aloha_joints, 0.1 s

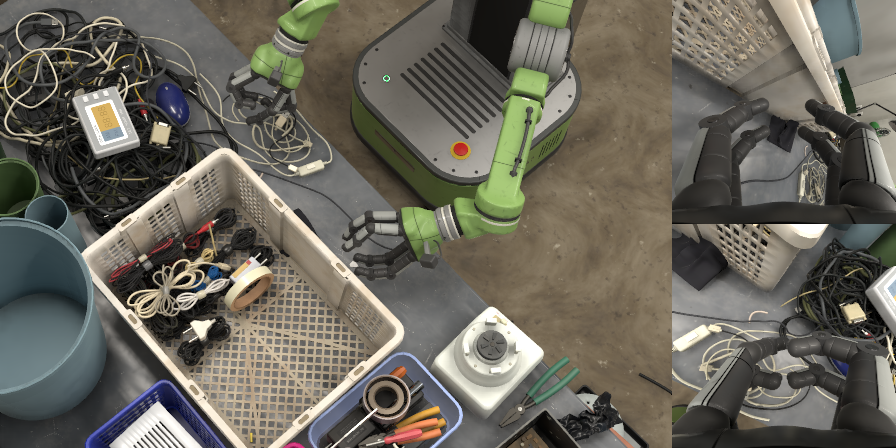R joints -24 -26 86 44 148 74 -123, 610 -15 94, 66 9 -74, 49 -81 33, 0, tips 0 0 147, 18 11 108, -18 11 108, -18 -11 108. L joints 32 -13 60 46 89 -75 93, 639 306 91, 83 -46 -32, 0 -57 82, 40, tips 18 31 147, 18 -25 147, -18 -25 147, -18 25 147. Torso joints 514. Camera 1145 805 1795, -28 -30 -91, -75 66 1
[0.567, -0.230, 1.040, 0.801, 1.556, -1.313, 1.626, 0.31, 0.018, 0.031, 0.147, 0.018, -0.025, 0.147, -0.018, -0.025, 0.147, -0.018, 0.025, 0.147, -0.413, -0.452, 1.492, 0.768, 2.575, 1.295, -2.154, 0.00, 0.000, 0.000, 0.147, 0.018, 0.011, 0.108, -0.018, 0.011, 0.108, -0.018, -0.011, 0.108, 0.514]

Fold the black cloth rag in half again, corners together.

[0.567, -0.230, 1.040, 0.801, 1.556, -1.313, 1.626, 0.26, 0.018, 0.027, 0.145, 0.018, -0.018, 0.145, -0.018, -0.017, 0.145, -0.018, 0.017, 0.145, -0.412, -0.451, 1.492, 0.768, 2.575, 1.295, -2.154, 0.00, 0.000, 0.000, 0.147, 0.018, 0.011, 0.108, -0.018, 0.011, 0.108, -0.018, -0.011, 0.108, 0.514]
